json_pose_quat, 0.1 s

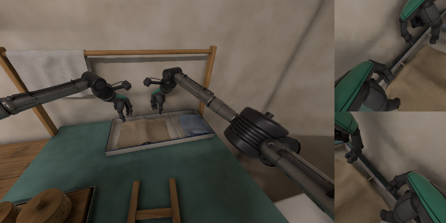R 688 -14 87, -12 3 -99, 90 43 -10, 44, tips 15 17 125, 24 76 126, 7 77 125, -10 40 66, -21 39 60. L 637 137 88, -11 -11 -99, -97 21 9, 43, tips 15 -18 125, 24 -76 125, 6 -76 125, -10 -41 66, -21 -39 60. Base. Head -6 26. Camera 149 -9 424, 83 -9 -55, -10 -100 1
{"right": {"position": [0.688, -0.014, 0.087], "rotation": [0.060, -0.535, -0.842, 0.019], "gripper": 0.044, "thumb": [0.015, 0.017, 0.125], "index": [0.024, 0.076, 0.126], "middle": [0.007, 0.077, 0.125], "ring": [-0.010, 0.040, 0.066], "little": [-0.021, 0.039, 0.060]}, "left": {"position": [0.637, 0.137, 0.088], "rotation": [0.077, 0.630, -0.773, 0.007], "gripper": 0.043, "thumb": [0.015, -0.018, 0.125], "index": [0.024, -0.076, 0.125], "middle": [0.006, -0.076, 0.125], "ring": [-0.010, -0.041, 0.066], "little": [-0.021, -0.039, 0.060]}, "base": [0.000, 0.000, 0.000], "head": [-0.098, 0.449]}

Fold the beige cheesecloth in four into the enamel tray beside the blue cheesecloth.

{"right": {"position": [0.686, -0.007, 0.091], "rotation": [0.035, -0.484, -0.874, 0.020], "thumb": [0.015, 0.018, 0.125], "middle": [0.006, 0.076, 0.125], "ring": [-0.010, 0.040, 0.065]}, "left": {"position": [0.625, 0.132, 0.091], "rotation": [0.055, 0.577, -0.815, -0.002], "gripper": 0.044, "thumb": [0.015, -0.017, 0.125], "ring": [-0.010, -0.041, 0.065]}}
